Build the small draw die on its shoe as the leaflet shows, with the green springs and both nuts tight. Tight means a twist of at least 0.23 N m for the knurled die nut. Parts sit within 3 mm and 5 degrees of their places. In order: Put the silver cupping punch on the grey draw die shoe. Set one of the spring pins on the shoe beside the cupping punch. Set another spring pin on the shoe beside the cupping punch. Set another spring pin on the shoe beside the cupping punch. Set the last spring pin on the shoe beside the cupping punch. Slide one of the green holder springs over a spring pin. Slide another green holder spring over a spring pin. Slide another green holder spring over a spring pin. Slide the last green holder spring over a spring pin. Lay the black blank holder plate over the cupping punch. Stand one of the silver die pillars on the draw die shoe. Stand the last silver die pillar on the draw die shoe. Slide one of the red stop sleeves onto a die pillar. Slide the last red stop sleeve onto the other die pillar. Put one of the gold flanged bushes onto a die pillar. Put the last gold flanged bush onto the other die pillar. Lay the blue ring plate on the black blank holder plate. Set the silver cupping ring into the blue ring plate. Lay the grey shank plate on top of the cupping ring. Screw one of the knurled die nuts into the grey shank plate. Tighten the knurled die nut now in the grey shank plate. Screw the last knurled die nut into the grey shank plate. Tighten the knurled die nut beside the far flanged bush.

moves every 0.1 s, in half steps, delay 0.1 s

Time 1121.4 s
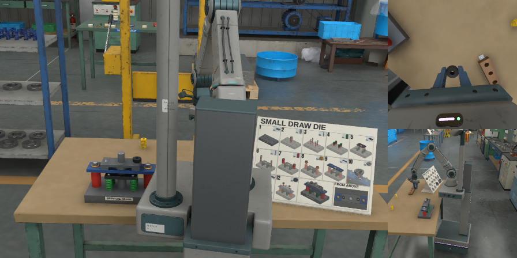C522 R503662633501600501534499594028e516534582

R415482468500436502500
R415484470500434502500
R421484471500436500500
R423482473500436500500
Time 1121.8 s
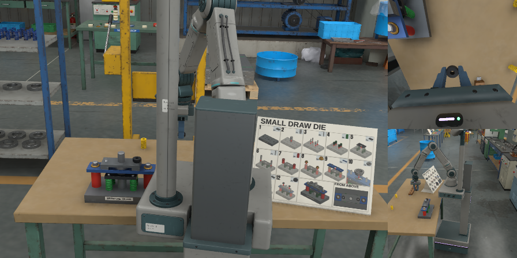C522 R488659628500600501493499600028e514533580

R423484475500436500500e477498494
R423486475500436500500e476502498
R421490475498436500500e478506502
R425492471498436500500
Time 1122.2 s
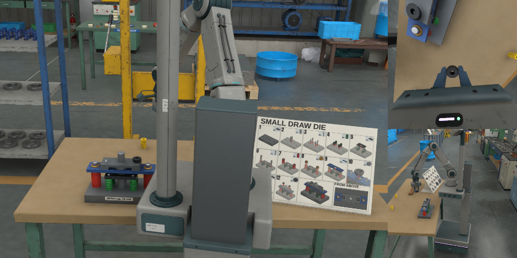C522 R469655622500600501443500582028e508533579

R427492467500436502500
R428490463500434502500
R430492460500436500500
R434496460500436500500
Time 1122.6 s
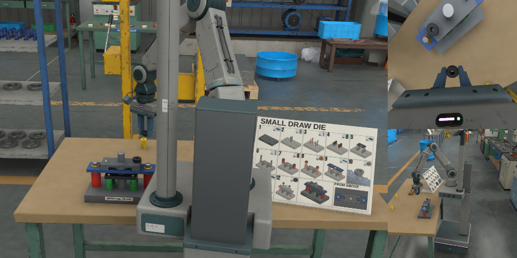C522 R456654616500600500414499551028e505534579

R436500458500436502500
R439502453500436502500
R439502451500436500500
R441504449500436500500
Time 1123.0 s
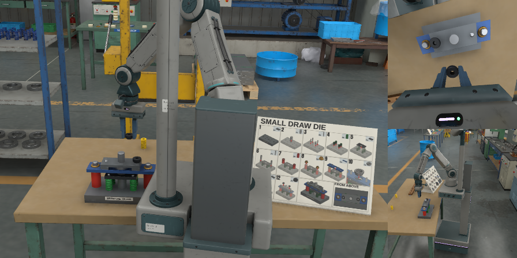C522 R440654606499600500400499500028e499537581

R447512451500438500500
R453518452500442500500
R462522461500450500500
R471524469500458502500
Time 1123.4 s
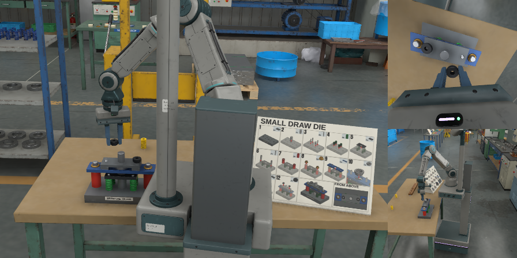C522 R430656598500600500408500462028e494540583

R482524478500466502500
R489522485500474500500
R493520493500486500500
R496518496
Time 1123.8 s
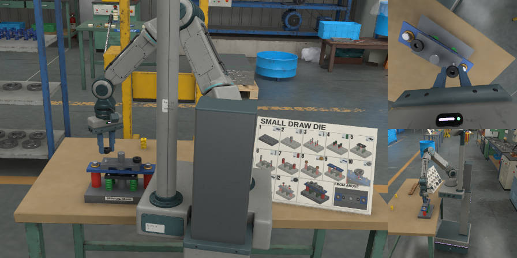C522 R424661592499600500422500438028e489545586

hold
hold
hold
R502508502
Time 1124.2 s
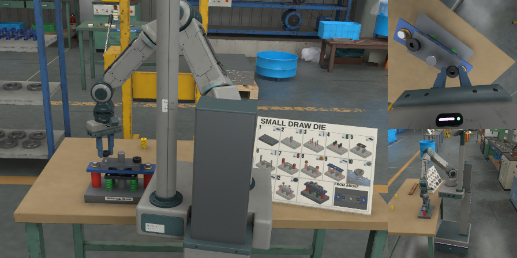C522 R424663592499600500422499437028e489546586

R502514502
R500516502
R500510502
R500508500
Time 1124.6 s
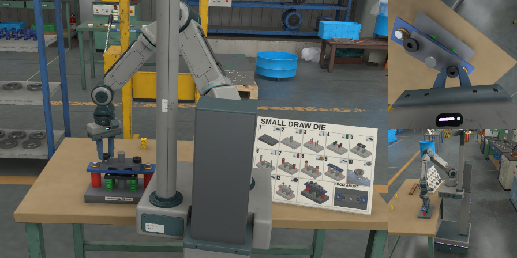C522 R424666592499600500422499437028e487547587

R502506500
R502504500
hold
hold
R502504500500548500500
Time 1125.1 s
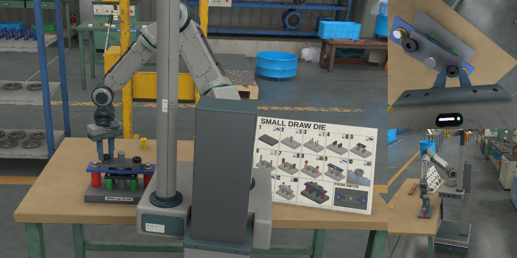C522 R424667592499600500422499437028e487548587

R500504500500596500500
R500504500500616500500
R500504498500618500500e470484459
R500504500500620500500
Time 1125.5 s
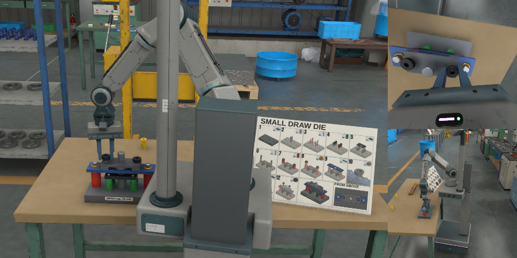C522 R425667592499600501401499486028e484545582

R500504500500620500500
R498504500500620500500
R498504500500620500500
R500504500500620500500
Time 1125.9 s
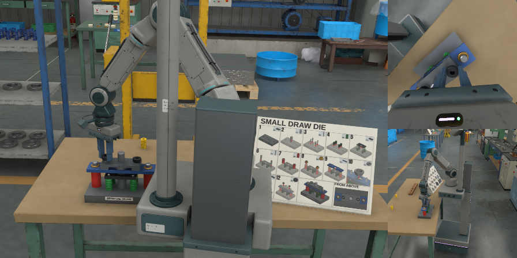C522 R425667591500600501425499567028e478542574

R500504500500620500500
R500504500500620500500e470496461
R500504500500620500500
R500504500500620500500
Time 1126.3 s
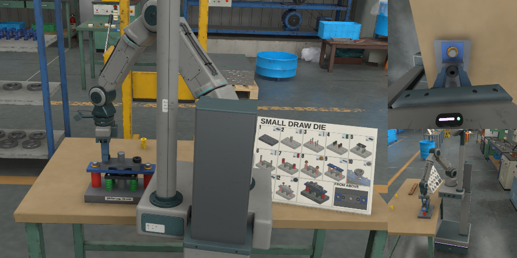C522 R425667591501600501513499599028e472541564

R500504502500620502500
R500504502500620500500
R500504500500620500500
R500504500500620500500
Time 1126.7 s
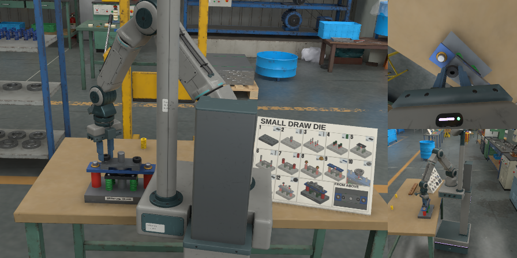C522 R424667590501600500584499554028e467541557

R500504500500620500500
R500502500500620500500
R500502498500620500500e472510456
R500502498500620500500
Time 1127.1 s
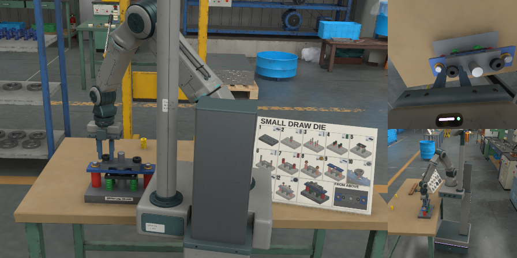C522 R423667591500600499596499471028e462542550

R500504498500620500500
R500504500500620500500
R500504500500620500500
R500502500500620500500
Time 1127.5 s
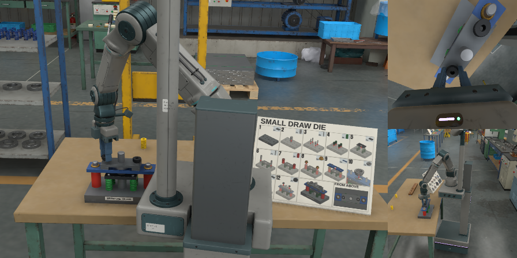C522 R423667592500600499540499408028e457545542

R500502500500620500500
R498502500500620500500
R498502500500620500500e468530455
R500502500500620500500
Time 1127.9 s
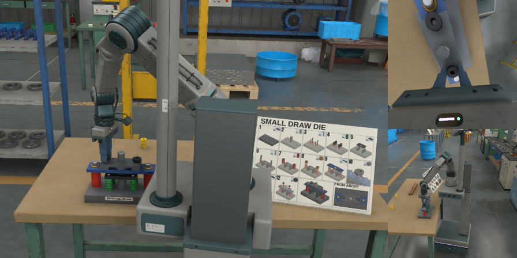C522 R424667592499600499456499410028e452549533

R500502500500612500500
R500502500500572500500
R500502500500528500500
hold
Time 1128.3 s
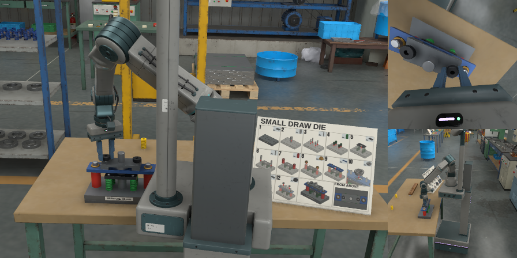C522 R424667592499600500411499454028e448553528

hold
R500504500500500500515
R500504500500500500511
R500502500
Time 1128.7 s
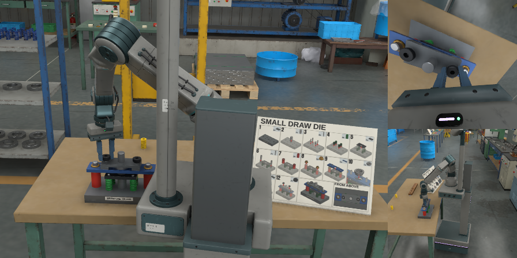C522 R424667592499600500411499455043e448553528

hold
R502498500500492500500
R502500502500450500500
R500500502500406500500
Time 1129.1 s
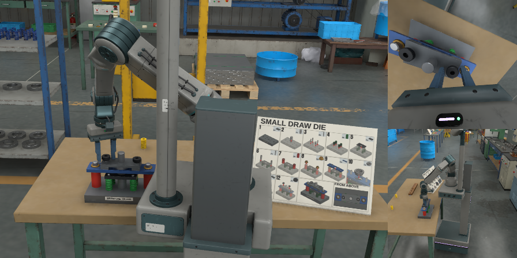C522 R425667592499600500412499453039e448553528

R500500502500384500500
R500498500500380500500
R500498500500380500500
R502498502500380500500
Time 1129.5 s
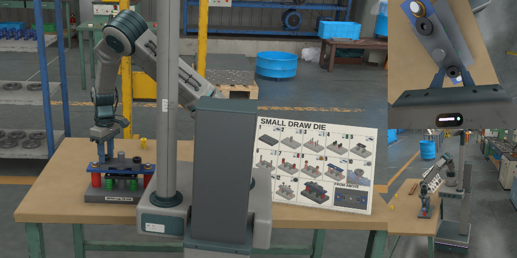C522 R424667592500600500480500402039e454547538

R500500502500380500500
R500502502500380500500e521488536
R500500500500380500500
R500500498500380500500
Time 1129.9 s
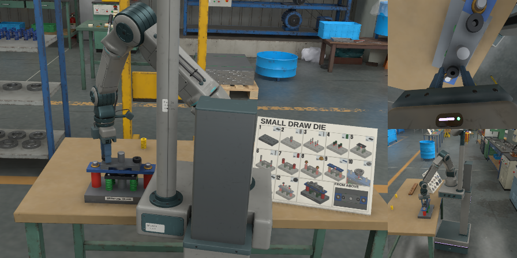C522 R423668592500600500554500416039e458544544

R500500498498380500500
R500500500498380500500
R500500500500380500500
R500498500500380500500
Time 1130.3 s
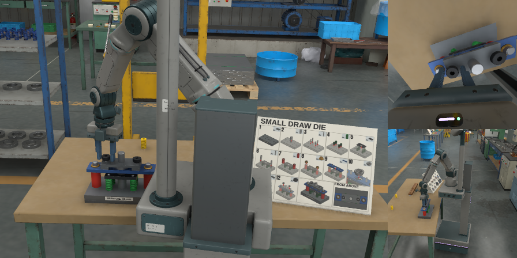C522 R423668591500600500600500499039e465542554

R500498500500380500500
R500500500500380500500
R500500500500380500500
R500500500500380500500e519500532
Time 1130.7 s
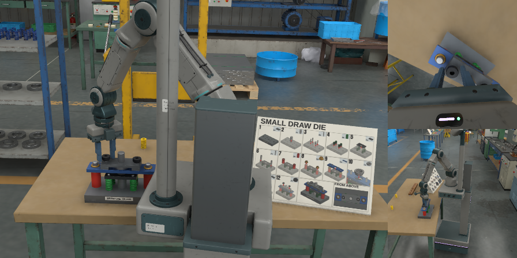C522 R424668590500600500564499577039e470541562

R500500500500380500500
R500500498500380500500
R502500500500380500500
R502500500500380500500
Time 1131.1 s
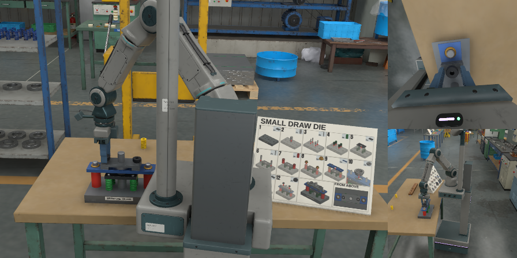C522 R425668591500600501492499600039e474541567

R500500500500380500500
R498500500500380500500
R500500500500380500500
R502500500500380500500e523512532
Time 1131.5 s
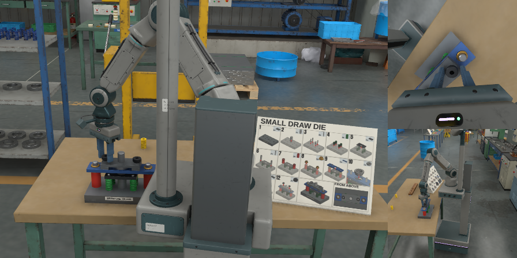C522 R425668592500600500412500548039e480544578

R502500498500380500500
R502500498500380500500
R502500500500380500500
R500500500500388500500
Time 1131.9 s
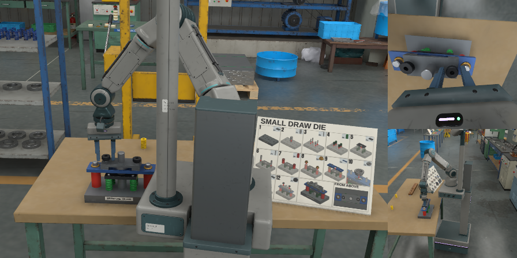C522 R425668592500600500404500473039e484546583

R500500500500428500500
hold
R500500500500496500500
hold
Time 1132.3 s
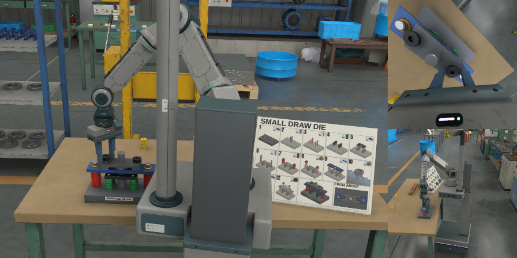C522 R424668593500600500431500427039e487549589

R500500500500500500461
hold
hold
hold
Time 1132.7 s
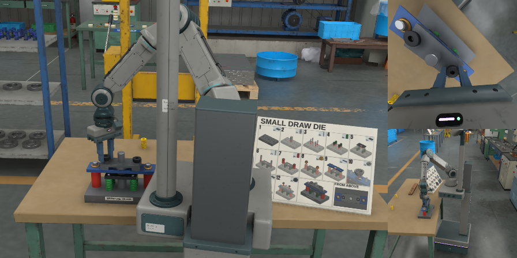C522 R424668593500600500432500427029e487549589

R500500500500510500500
R502500500500550500500
R502500500500594500500
R500500500500616500500
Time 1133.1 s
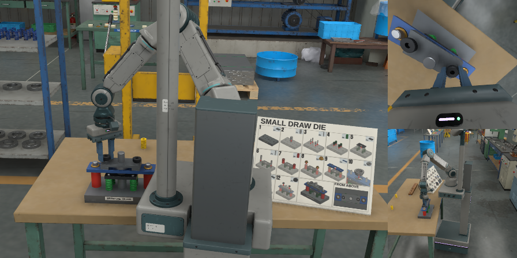C522 R424668593500600500416500446029e486548587

R500500500500620500500
R500500500500620500500
R500500498500620500500e472484456
R500500500500620500500
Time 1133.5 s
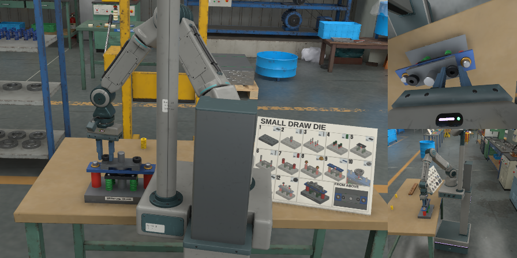C522 R425668592500600500405500530029e482545580

R500500500500620500500
R500500500500622500500
R500500500500622500500
R500500500500620500500
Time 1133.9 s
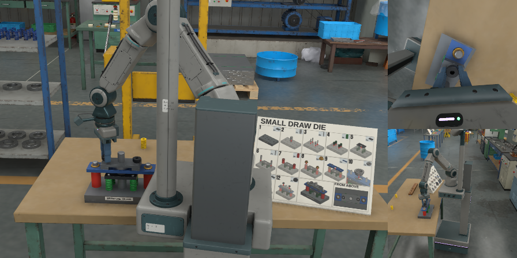C522 R425668591500600500474500596029e475542569

R498500500500620500500
R498498500500620500500
R498498500500620500500
R498498500500620500500
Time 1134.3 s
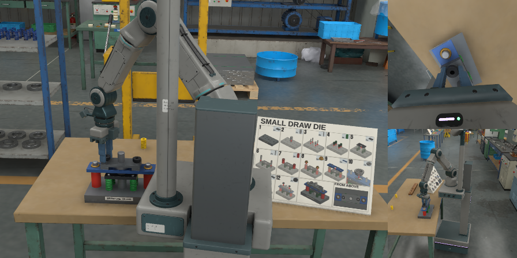C522 R425668590500600500558500582029e470541562

R500498500500620500500e472502456
R500498500500620500500
R500500502500620500500
R500500502500620500500
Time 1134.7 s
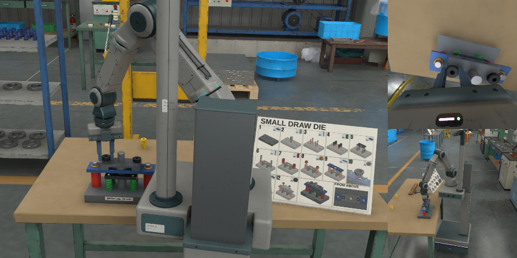C522 R424668590500600500600500508029e465542553

R500500502500620500500
R500500500500622500500
R500500500500622498500
R500500500500620498500
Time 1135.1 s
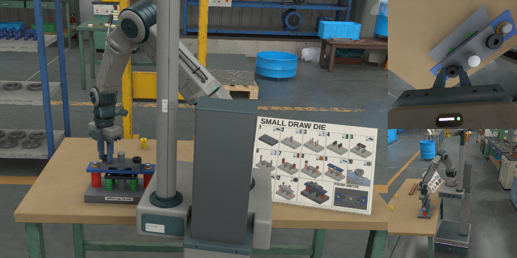C522 R423668591500600499569500427029e459544546

R500498500500620500500
R500500500500620500500
R500500500500620500500
R500500500500620500500e470524457
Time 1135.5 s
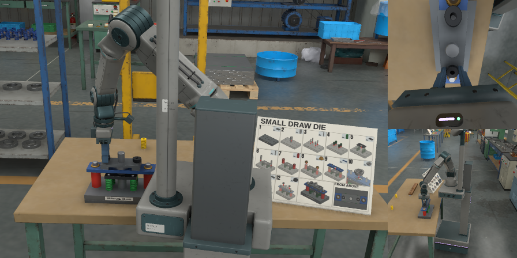C522 R423668592500600500488500401029e454547538

R500498500500620500500
R500498500500620500500
R500498500500612500500
R500498498500572500500
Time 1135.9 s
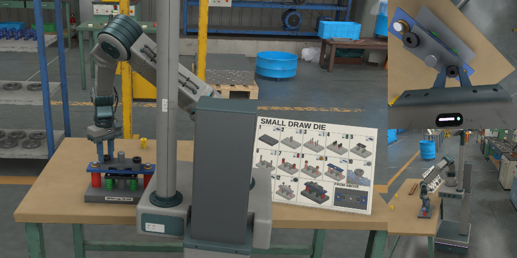C522 R424668593499600500422499437029e450551531

R500498498500528500500
hold
hold
R500498500500498500514
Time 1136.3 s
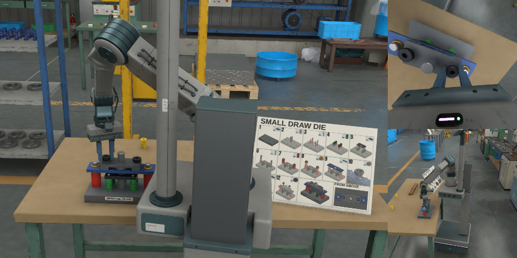C522 R424668593499600500410500456029e448554528

R500498500500498500510
hold
hold
R502500500500492500500
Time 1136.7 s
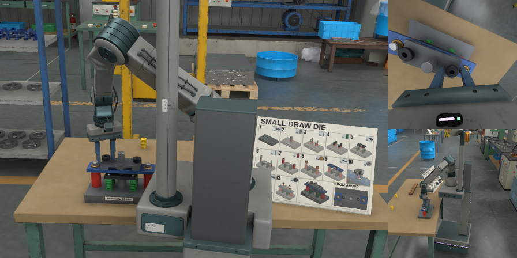C522 R424668593499600500411500455039e448554528

R502500500500452500500
R502500500500406500500
R502500500500384500500
R502500500500380500500e523478534
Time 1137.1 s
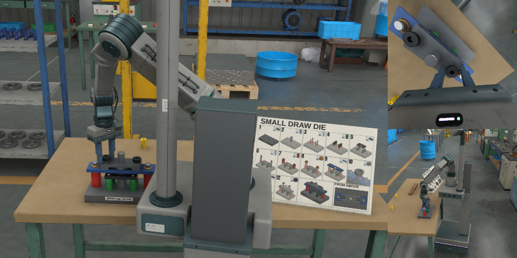C522 R424668592499600500448500414039e451550534

R502498500500378500500
R500498500500378500500
R500498502500380500500
R500500502500380500500
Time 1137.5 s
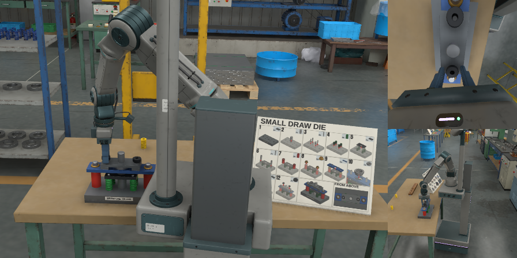C522 R423668592500600500534500406039e457545541

R500500500500380500500
R500500500500380500500
R500500500500380500500
R500500500500378498500
